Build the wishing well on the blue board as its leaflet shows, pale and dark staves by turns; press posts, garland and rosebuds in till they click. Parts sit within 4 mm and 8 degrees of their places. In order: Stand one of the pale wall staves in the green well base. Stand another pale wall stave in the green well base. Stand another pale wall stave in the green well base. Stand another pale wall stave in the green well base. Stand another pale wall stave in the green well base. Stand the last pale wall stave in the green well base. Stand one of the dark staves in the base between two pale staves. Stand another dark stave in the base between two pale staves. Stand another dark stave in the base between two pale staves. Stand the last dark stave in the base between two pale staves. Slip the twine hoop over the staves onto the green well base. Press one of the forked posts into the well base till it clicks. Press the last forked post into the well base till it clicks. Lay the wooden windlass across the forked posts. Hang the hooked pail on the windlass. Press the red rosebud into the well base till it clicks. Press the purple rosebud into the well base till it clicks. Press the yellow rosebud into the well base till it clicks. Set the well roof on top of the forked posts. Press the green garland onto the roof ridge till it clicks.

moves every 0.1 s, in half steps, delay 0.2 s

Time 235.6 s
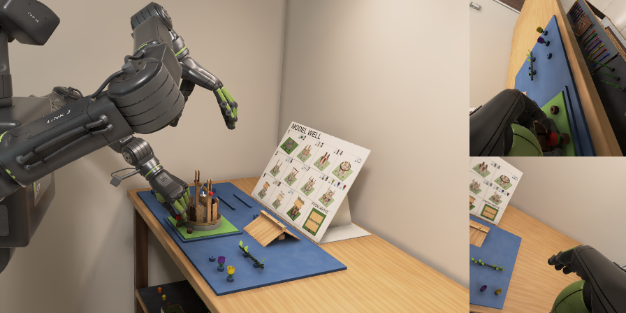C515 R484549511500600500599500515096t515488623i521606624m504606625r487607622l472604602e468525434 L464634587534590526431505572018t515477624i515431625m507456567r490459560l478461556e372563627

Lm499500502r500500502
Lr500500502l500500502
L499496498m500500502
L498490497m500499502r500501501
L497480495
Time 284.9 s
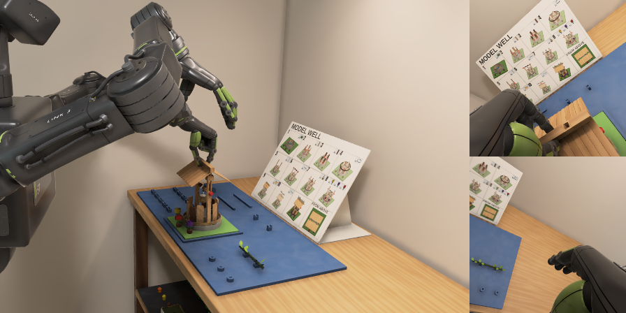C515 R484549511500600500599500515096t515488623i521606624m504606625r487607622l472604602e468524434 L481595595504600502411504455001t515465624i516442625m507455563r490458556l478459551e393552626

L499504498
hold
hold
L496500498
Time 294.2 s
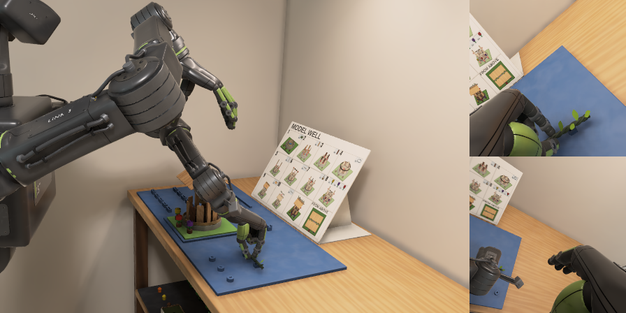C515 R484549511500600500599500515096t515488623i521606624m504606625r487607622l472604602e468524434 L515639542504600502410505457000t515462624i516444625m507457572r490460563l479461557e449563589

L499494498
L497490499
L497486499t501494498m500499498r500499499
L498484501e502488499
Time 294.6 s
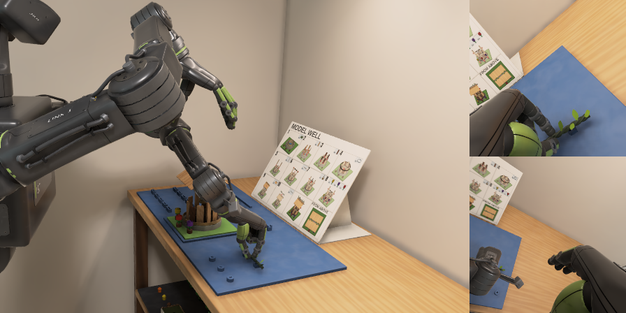C515 R484549511500600500599500515096t515488623i521606624m504606625r487607622l472604602e468524434 L515639542504600502410505457000t515462624i516444625m507456568r490459560l479460555e449563589

L499482498e502486499
L499482498e500490500
L499482498
L497486499
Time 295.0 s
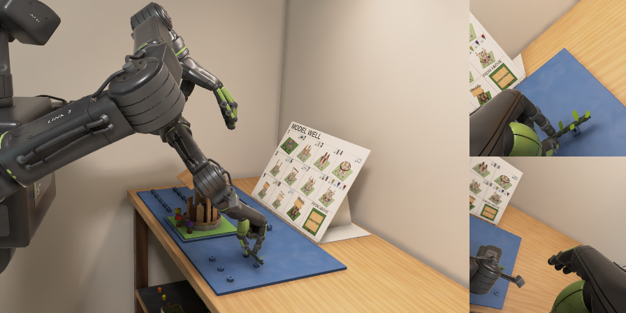C515 R484549511500600500599500515096t515488623i521606624m504606625r487607622l472604602e468524434 L515636542505600502410505457000t515462624i516444625m507455566r490458559l479460554e448561589

L497490499
hold
hold
hold
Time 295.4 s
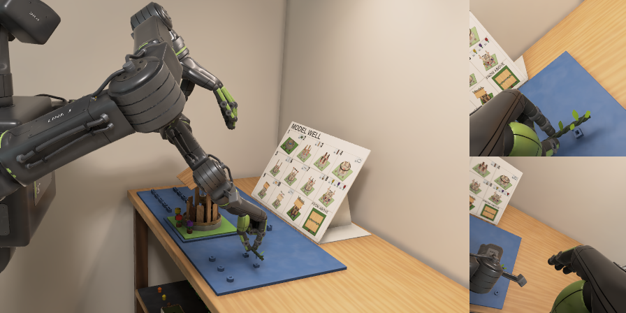C515 R484549511500600500599500515096t515488623i521606624m504606625r487607622l472604602e468524434 L515633542505600502410505457000t515462624i516444625m507455566r490458559l479460554e448559590

L498492501
L495486503
L492476505
L491468508
L490458511
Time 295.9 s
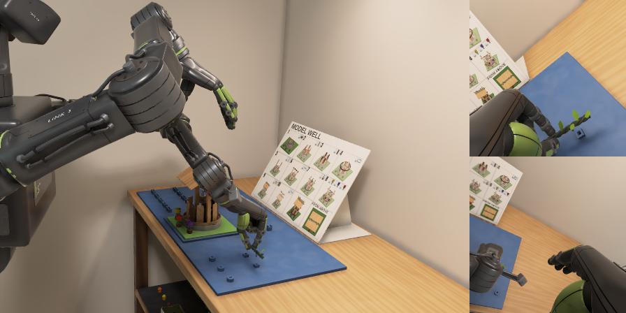C515 R484549511500600500599500515096t515488623i521606624m504606625r487607622l472604602e468524434 L515632543505600502410505457000t515462624i516444625m507455566r490458559l479460554e448559591

L488450515
L484442520e479464523
L480438527e474462526
L476434530502498499500e471466528
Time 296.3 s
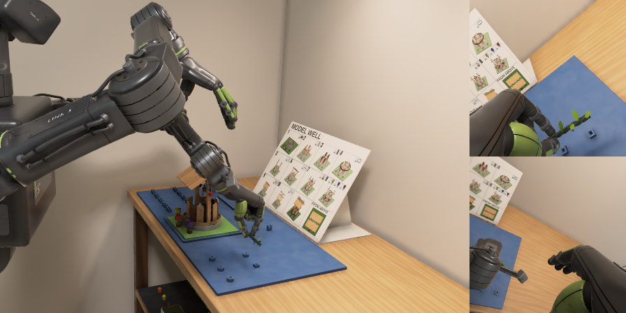C515 R484549511500600500599500515096t515488623i521606624m504606625r487607622l472604602e468524434 L513624545505600502410505457000t515462624i516444625m507455566r490458559l479460554e445555594

L475436531e470470527
L475438531501498502500
L475440531
L475438531501498502500
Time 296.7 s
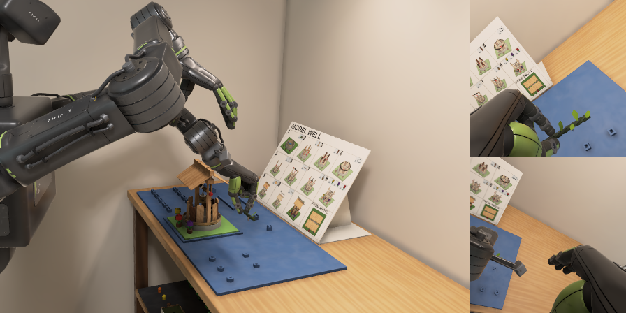C515 R484549511500600500599500515096t515488623i521606624m504606625r487607622l472604602e468524434 L509610552506600502410506456000t515462624i516444625m507455566r490458559l479460554e438547601

L473438532
L473438532501498502500
L472444535501498502500e462478522
L469458544e454486528
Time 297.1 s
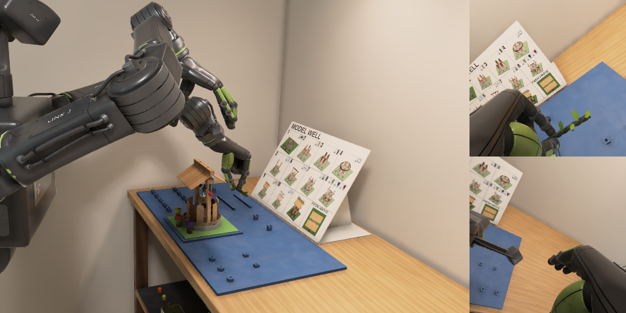C515 R484549511500600500599500515096t515488623i521606624m504606625r487607622l472604602e468524434 L504599558505600503411505455000t515462624i516444625m507455566r490458559l479460554e430542607

L464474552500498500500e446500535
L460488557
L459496558
L461498558
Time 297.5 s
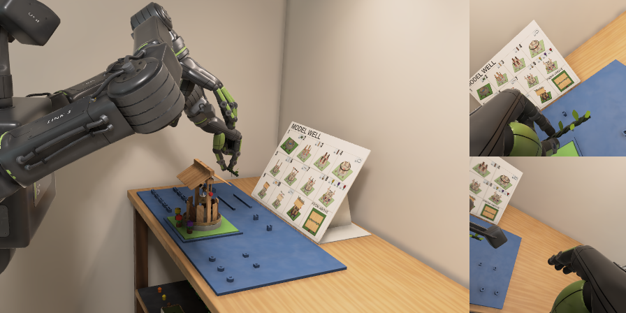C515 R484549511500600500599500515096t515488623i521606624m504606625r487607622l472604602e468524434 L497588569504600503411505454000t515462624i516444625m507455566r490458559l479460554e420539613

L464498554
L467498548
L469500544
L473502536
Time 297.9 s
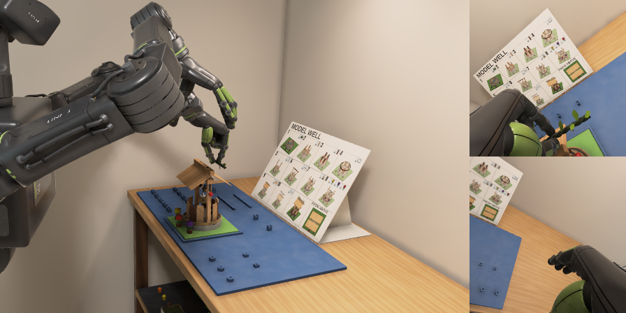C515 R484549511500600500599500515096t515488623i521606624m504606625r487607622l472604602e468524434 L489588582504600503411505454000t515462624i516444625m507455566r490458559l479460554e407544621

L477502531
L481502526
L486502519t502494499
L490502514
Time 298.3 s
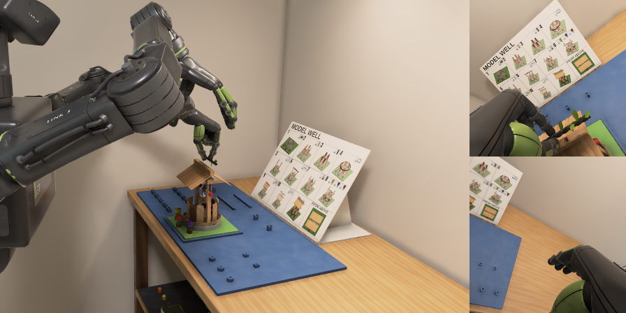C515 R484549511500600500599500515096t515488623i521606624m504606625r487607622l472604602e468524434 L483589591504600503411505454000t515462624i516444625m507455566r490458559l479460554e397548625

L493502507
hold
hold
L499496498
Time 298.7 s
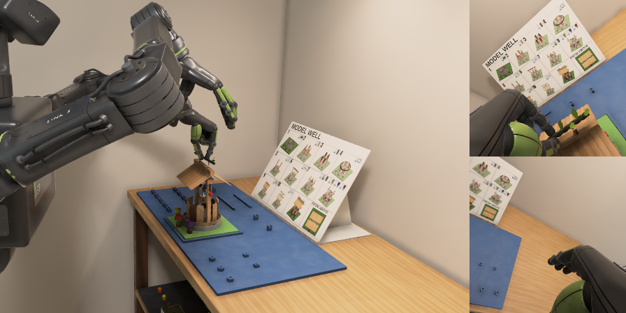C515 R484549511500600500599500515096t515488623i521606624m504606625r487607622l472604602e468524434 L481590595504600503411505454000t516462625i516444625m507455566r490458559l479460554e393550626

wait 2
L498498497500502500500
L498498497499504503500
L498498497499504503500
L499498498498506504500
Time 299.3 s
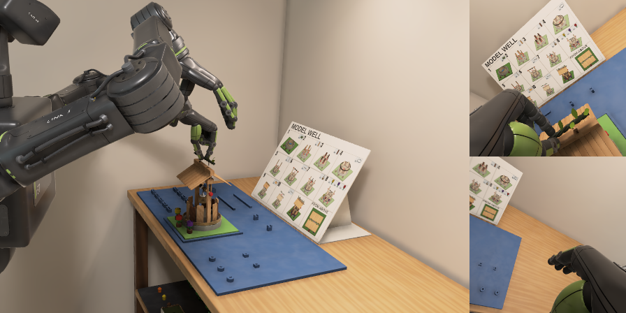C515 R484549511500600500599500515096t515488623i521606624m504606625r487607622l472604602e468524434 L481590595504600503411505455000t516462625i516444625m507455566r490458559l479460554e393550626

L499500498499506506500
L501500497499506506500
hold
L498498497498502501500
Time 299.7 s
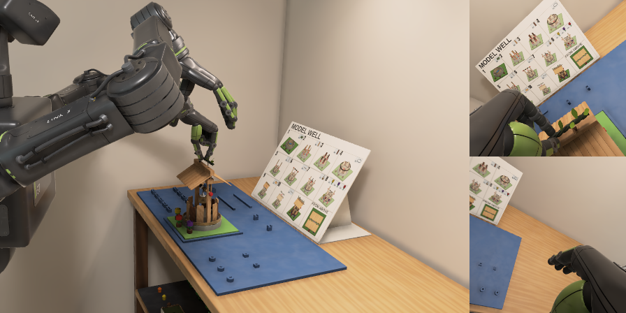C515 R484549511500600500599500515096t515488623i521606624m504606625r487607622l472604602e468524434 L481590595501600502409501458000t516462625i516444625m507455566r490458559l479460554e393550626

hold
hold
hold
hold
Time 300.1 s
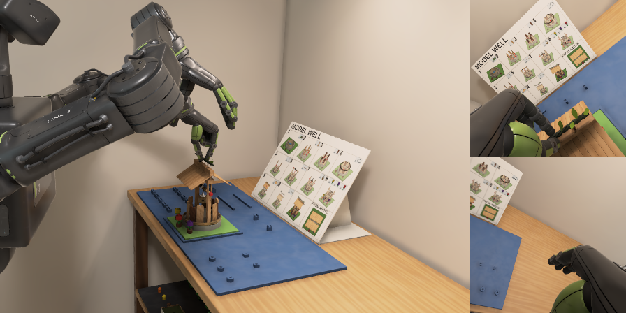C515 R484549511500600500599500515096t515488623i521606624m504606625r487607622l472604602e468524434 L481590595499600501408499460000t516462625i516444625m507455566r490458559l479460554e393550626

hold
L500498496
Lt500494498i500505499
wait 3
L496496498502502496500
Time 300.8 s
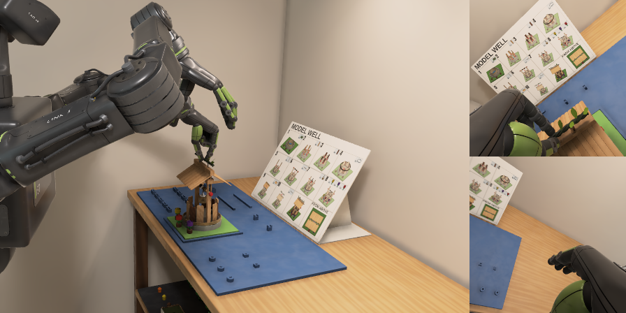C515 R484549511500600500599500515096t515488623i521606624m504606625r487607622l472604602e468524434 L481590595499600501408499460000t516462625i516444626m507455566r490458559l479460554e394550625

L495498496502502492500
L495498496502502492500
L496498498502502492500
L497500499
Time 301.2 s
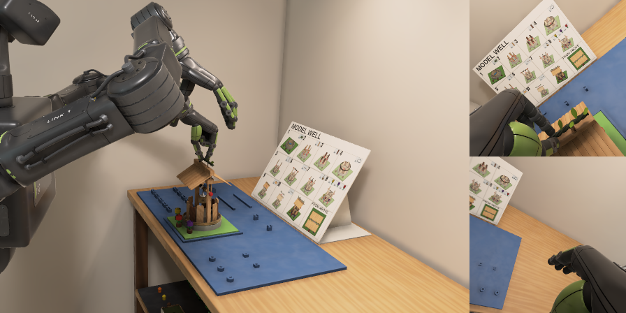C515 R484549511500600500599500515096t515488623i521606624m504606625r487607622l472604602e468524434 L481590595502600501408502461000t516461624i516444626m507455566r490458559l479460554e392551626

L499504498
L499504498
L498504497
L498502497
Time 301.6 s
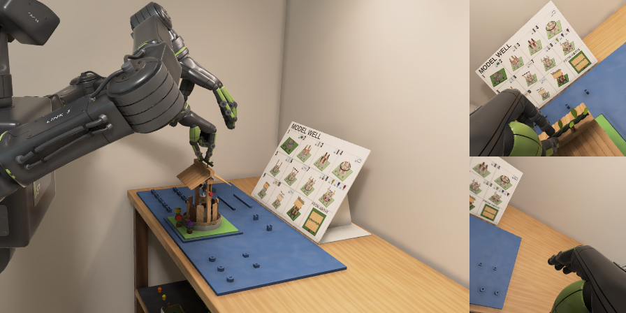C515 R484549511500600500599500515096t515488623i521606624m504606625r487607622l472604602e468524434 L481591595506600502408506462000t516461624i516444626m507455566r490458559l479460554e391552626

L498502497
hold
hold
hold
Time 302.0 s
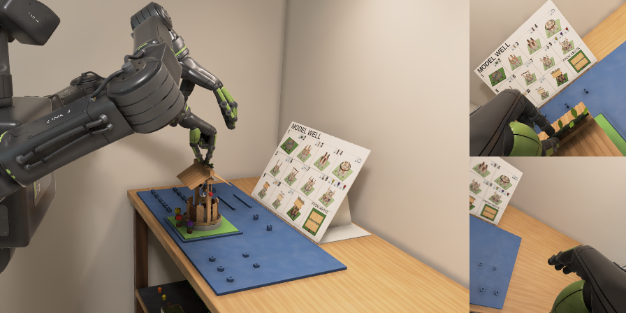C515 R484549511500600500599500515096t515488623i521606624m504606625r487607622l472604602e468524434 L481592595506600502408506462000t516461624i516444626m507455566r490458559l479460554e391552626

L499498498
L499500498
L499502498
hold
L498500497e497492499
hold
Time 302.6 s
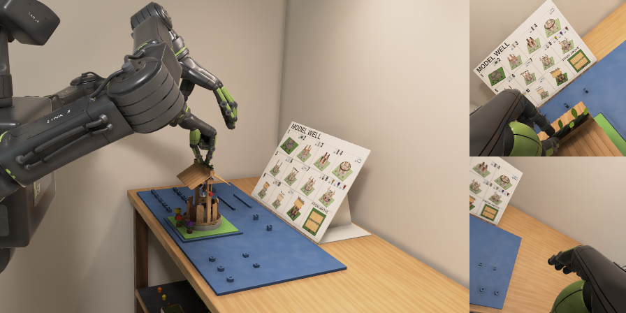C515 R484549511500600500599500515096t515488623i521606624m504606625r487607622l472604602e468524434 L481593595506600502408506462000t516461624i516444626m507455566r490458559l479460554e391552626

hold
hold
hold
L499500498t500491496i502510496l500499499
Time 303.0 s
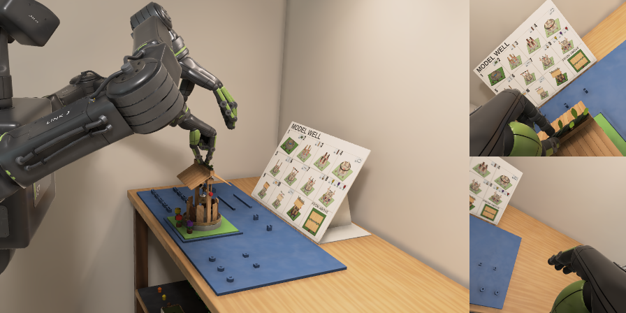C515 R484549511500600500599500515096t515488623i521606624m504606625r487607622l472604602e468525434 L481593595506600502408506462000t516461624i516444626m507455566r490458559l479460554e390551626

Lt500488495i502513495m500500498r499499498l500499498
L496500498
L496502498t500487496m500500498r500499498l500499498
Lt501487496m500500498r500499498
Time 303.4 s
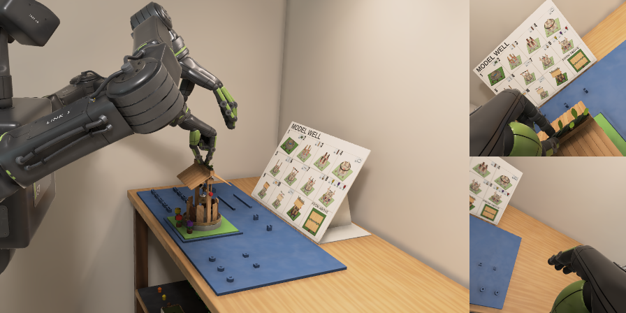C515 R484549511500600500599500515096t515488623i521606624m504606625r487607622l472604602e468525434 L481593595506600502408506462000t516462624i516445626m507455566r490458559l478459553e390551626

L498504497
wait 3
L499502498
L499500498
L497498499
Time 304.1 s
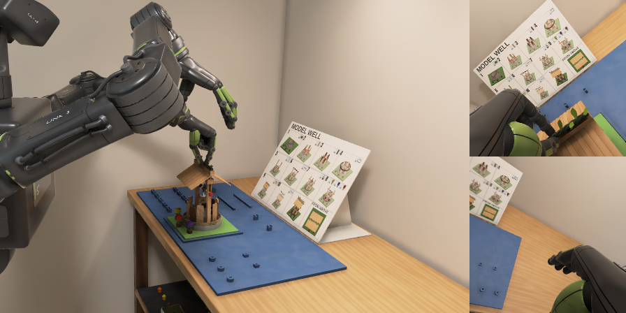C515 R484549511500600500599500515096t515488623i521606624m504606625r487607622l472604602e468525434 L481593595506600502408506462000t516461624i516445626m507455563r490457556l478458551e390552626

L497496499
L499494498
L499492498
hold
L498494497
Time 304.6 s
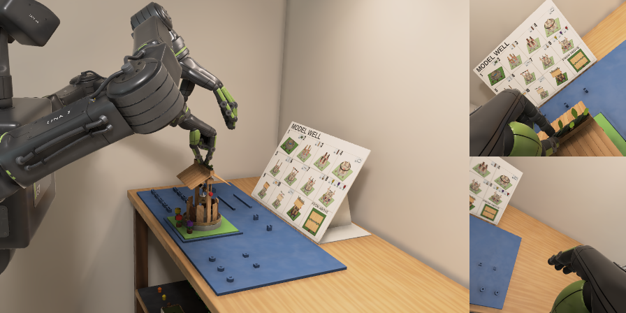C515 R484549511500600500599500515096t515488623i521606624m504606625r487607622l472604602e468525434 L481593595505600502408506462000t516461624i516445626m507455563r490457556l478458551e390551626

hold
hold
L498498497
L498500497
